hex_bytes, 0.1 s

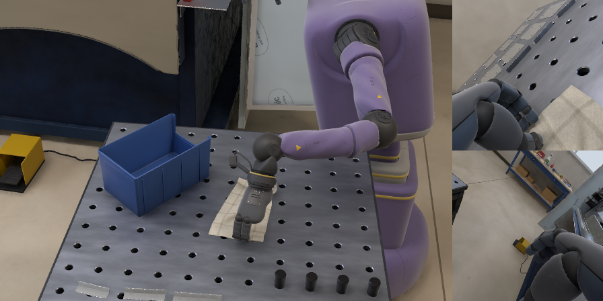R 124 766 1779, 0 100 0, -98 0 18, 83, tips 17 -11 104, 26 92 107, 7 92 107. L 62 999 1010, -2 100 1, 29 -1 96, 12, tips 17 -26 105, 26 -54 106, 7 -54 106. Camera 1815, 1 60 80, 100 -2 0

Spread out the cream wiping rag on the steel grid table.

8008008008008008000008008008008008008008008008007DC7817FE817813805D728008008008007F0800800800800
